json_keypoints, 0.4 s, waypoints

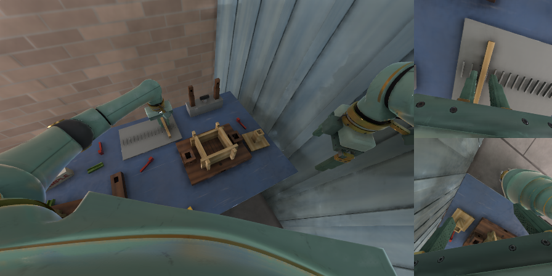R 363 -279 262, 0 0 -100, -98 17 0, 110. L 526 303 59, 0 0 -100, -60 80 0, 23. Base. Camera 117 12 616, 54 9 -84, 17 -99 0
{"right": {"points": [362.7, -279.6, 382.2, 427.4, -290.2, 262.5, 299.3, -267.8, 262.0]}, "left": {"points": [526.2, 303.5, 178.5, 512.6, 320.7, 58.6, 538.7, 286.2, 58.5]}, "base": [0.0, 0.0, 0.000]}

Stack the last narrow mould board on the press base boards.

{"right": {"points": [362.8, -279.8, 382.0, 427.4, -290.5, 262.3, 299.4, -268.0, 261.8]}, "left": {"points": [523.5, 303.8, 149.4, 511.1, 321.4, 29.4, 536.9, 286.6, 29.5]}, "base": [0.3, 0.0, 0.000]}
